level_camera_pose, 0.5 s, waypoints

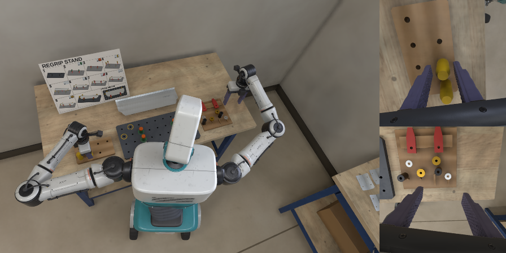R 417 1140 816, 0 100 0, 98 0 19, 77. L -341 1289 518, 0 100 0, 37 0 -93, 42. Base. Camera 1328, 13 87 48, 99 -15 0
R604785454500600500598500519077 L415822380500600500537500407042 B500500500

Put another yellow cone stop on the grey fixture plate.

R604785454500600501598500520077 L415822380500600500536500407000
